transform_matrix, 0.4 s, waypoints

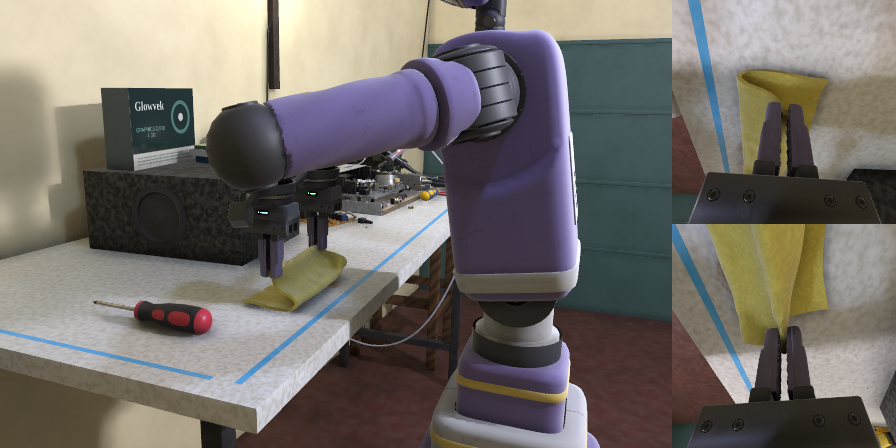R 325 -33 57, 0 0 -100, 100 0 0, 5. L 324 124 57, 0 0 -100, 100 0 0, 5. Camera -61 814 298, 38 -90 -22, -92 -39 0
right matrix: 0.000 1.000 -0.003 0.325 1.000 0.000 0.003 -0.033 0.003 -0.003 -1.000 0.057; gripper: 0.005
left matrix: -0.003 1.000 0.001 0.324 1.000 0.003 -0.001 0.124 -0.001 0.001 -1.000 0.057; gripper: 0.005

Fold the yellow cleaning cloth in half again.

right matrix: 0.009 1.000 -0.001 0.336 1.000 -0.009 0.000 -0.031 0.000 -0.001 -1.000 0.043; gripper: 0.004
left matrix: -0.003 1.000 0.003 0.331 1.000 0.003 -0.005 0.124 -0.005 0.003 -1.000 0.042; gripper: 0.004
